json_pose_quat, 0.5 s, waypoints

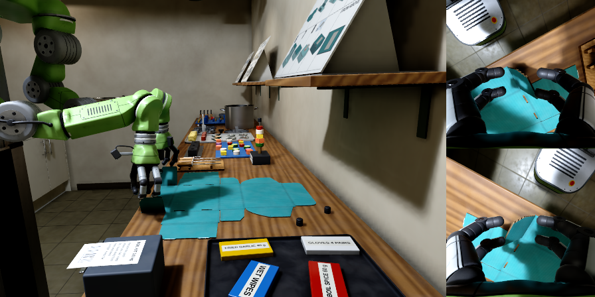R 427 -125 59, -6 -16 -99, -47 87 -12, 48, tips 18 -32 131, 18 32 130, -18 32 131, -18 -34 128. L 426 146 60, -5 15 -99, 47 88 11, 48, tips 18 32 131, 18 -32 130, -18 -32 130, -18 31 127. Base. Camera 650 -910 361, 0 98 -21, 100 -1 -3
{"right": {"position": [0.427, -0.125, 0.059], "rotation": [0.047, 0.241, -0.967, 0.072], "gripper": 0.048, "thumb": [0.018, -0.032, 0.131], "index": [0.018, 0.032, 0.130], "middle": [-0.018, 0.032, 0.131], "ring": [-0.018, -0.034, 0.128]}, "left": {"position": [0.426, 0.146, 0.060], "rotation": [0.044, -0.240, -0.967, -0.069], "gripper": 0.048, "thumb": [0.018, 0.032, 0.131], "index": [0.018, -0.032, 0.130], "middle": [-0.018, -0.032, 0.130], "ring": [-0.018, 0.031, 0.127]}, "base": [0.000, 0.000, 0.000]}

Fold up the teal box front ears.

{"right": {"position": [0.445, -0.159, 0.028], "rotation": [0.005, 0.057, -0.995, -0.076], "thumb": [0.018, -0.031, 0.131], "middle": [-0.018, 0.032, 0.130], "ring": [-0.018, -0.031, 0.130]}, "left": {"position": [0.442, 0.181, 0.031], "rotation": [0.004, -0.053, -0.995, 0.081], "gripper": 0.047, "ring": [-0.018, 0.031, 0.130]}}
